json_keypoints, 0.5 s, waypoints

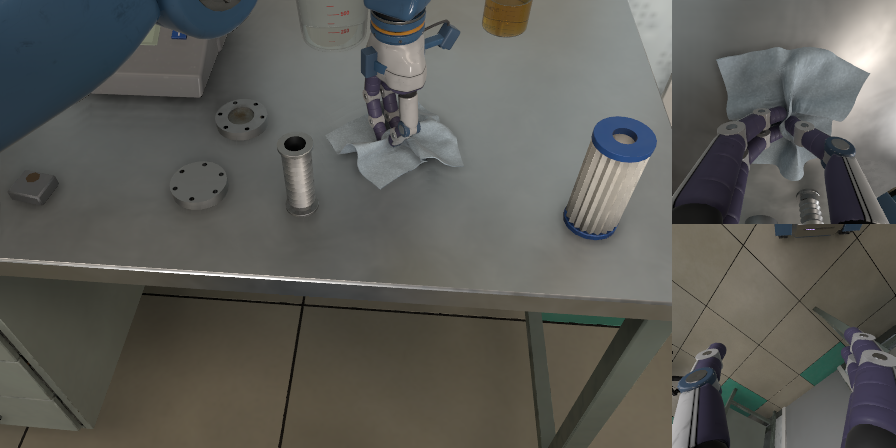R 658 -225 92, 0 0 -100, 0 100 0, 126, tips 0 -75 146, 12 74 147, -12 74 147. L 675 410 18, -1 0 -100, -24 -97 0, 0, tips 0 9 146, 12 -5 147, -12 -5 147. Camera 252 -32 565, 38 52 -77, 78 -63 -4
{"right": {"points": [658.5, -225.4, 212.2, 658.1, -298.4, 92.2, 658.2, -152.3, 92.2], "thumb": [0.0, -74.9, 145.6], "index": [11.5, 73.6, 146.7], "middle": [-11.5, 73.6, 146.7]}, "left": {"points": [676.1, 409.3, 137.8, 673.0, 399.8, 17.8, 677.7, 419.3, 17.8], "thumb": [0.0, 8.6, 146.0], "index": [11.5, -5.4, 147.0], "middle": [-11.5, -5.4, 147.3]}}

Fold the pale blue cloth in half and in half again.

{"right": {"points": [659.3, -224.9, 211.8, 659.0, -298.0, 91.8, 659.0, -151.9, 91.8]}, "left": {"points": [672.0, 402.1, 163.3, 669.3, 390.9, 43.4, 674.1, 410.3, 43.1], "thumb": [0.0, 0.5, 142.9], "index": [11.5, -0.6, 145.1], "middle": [-11.5, 1.0, 145.0]}}
